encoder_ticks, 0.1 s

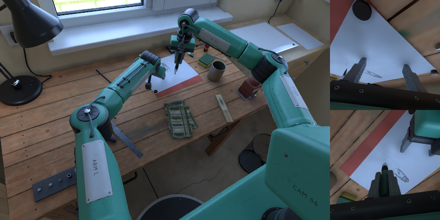R joints 88 35 -80 68 -95 97 -117, 734 -287 110, 0 0 -100, 51 86 0, 14. L joints 81 -5 -89 50 76 -52 10, 768 -188 18, 38 -42 -83, 74 67 0, 79. Torso joints 478. Base. Camera 158 205 699, 46 -39 -80, -48 -87 14
3046,2450,1135,2822,965,3151,714,14,2967,1990,1037,2622,2910,1462,2161,79,478,0,0,2048

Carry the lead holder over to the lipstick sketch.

3046,2450,1135,2822,966,3152,714,0,2965,1992,1037,2630,2912,1457,2161,80,477,0,0,2048
